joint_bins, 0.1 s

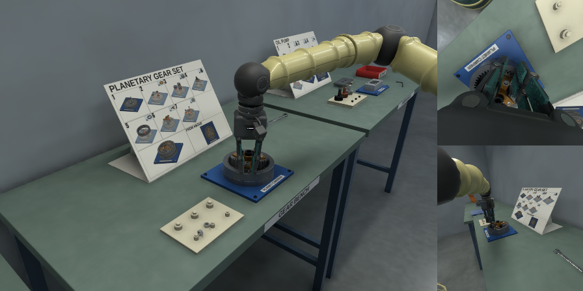R joints 108 35 78 107 103 84 -55, 700 -55 81, 1 0 -100, 82 57 0, 21. Torso joints 538. Base. Camera 292 634 530, 53 -72 -44, -81 -59 0

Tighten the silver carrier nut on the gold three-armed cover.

126 130 131 130 127 130 89 48 128 128 128 128
